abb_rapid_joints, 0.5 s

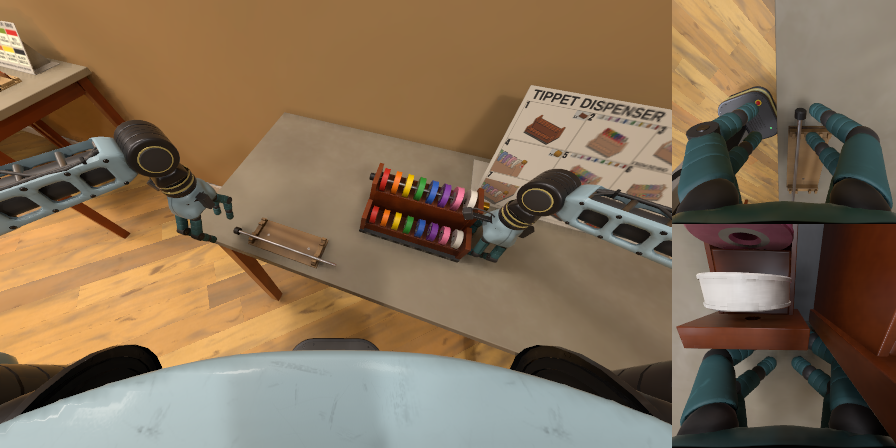R joints 81 86 -101 117 82 -71 52, 380 -362 15, 2 5 -100, 95 -32 0, 20, tips 19 -19 130, 19 17 130, -19 16 129, -19 -17 129. L joints 89 74 -96 120 86 -84 -154, 403 291 87, 0 0 -100, 94 -35 0, 52, tips 19 34 131, 19 -34 131, -19 -34 131, -19 34 131. Torso joints 706. Base. Head 0 58. Camera 122 0 541, 53 0 -85, 0 -100 0
T_ROB_R: MoveAbsJ [80.8,85.5,-100.7,117.3,81.6,-70.5,51.6], vmax, fine, tool0;
T_ROB_R: g_MoveTo 19.5;
T_ROB_R: Set_thumb [18.5,-19.0,130.2];
T_ROB_R: Set_index [18.6,16.7,129.9];
T_ROB_R: Set_middle [-18.6,16.3,129.4];
T_ROB_R: Set_ring [-18.6,-16.5,129.2];
T_ROB_L: MoveAbsJ [89.0,74.1,-95.7,120.4,86.5,-84.1,-153.8], vmax, fine, tool0;
T_ROB_L: g_MoveTo 52.0;
T_ROB_L: Set_thumb [18.6,33.9,130.9];
T_ROB_L: Set_index [18.6,-34.3,131.3];
T_ROB_L: Set_middle [-18.6,-33.7,131.3];
T_ROB_L: Set_ring [-18.6,33.6,130.9];
Set_torso [705.8];
Set_base [0.0,0.0,0.0];
Set_head [0.1,58.1];

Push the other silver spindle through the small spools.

T_ROB_R: g_MoveTo 3.7;
T_ROB_R: Set_thumb [18.5,-15.3,129.3];
T_ROB_R: Set_index [18.6,10.5,128.3];
T_ROB_R: Set_middle [-18.6,11.1,128.2];
T_ROB_R: Set_ring [-18.6,-11.7,128.3];
T_ROB_L: g_MoveTo 52.6;
T_ROB_L: Set_thumb [18.6,34.1,130.9];
T_ROB_L: Set_index [18.6,-34.2,131.5];
T_ROB_L: Set_middle [-18.6,-33.1,131.3];
T_ROB_L: Set_ring [-18.6,33.5,131.5];
Set_base [-0.1,0.1,0.0];
